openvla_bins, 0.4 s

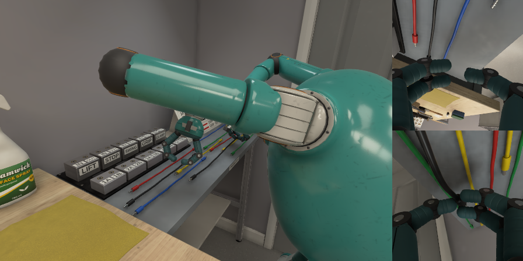R 197 36 1037, 12 68 73, -66 -49 57, 1, tips 0 -10 129, 12 11 131, -12 6 130. L -57 101 674, -32 94 -6, 94 31 -11, 16, tips 0 17 129, 12 -16 130, -12 -16 131. Base. Camera 1262, 3 -94 -33

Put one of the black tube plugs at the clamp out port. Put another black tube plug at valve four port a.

130 132 134 132 130 125 0 128 128 128 128 128 128 128 128 128 168 134 158 125 115 127 32 128 128 128 128 128 128 128 128 128 128 128 128
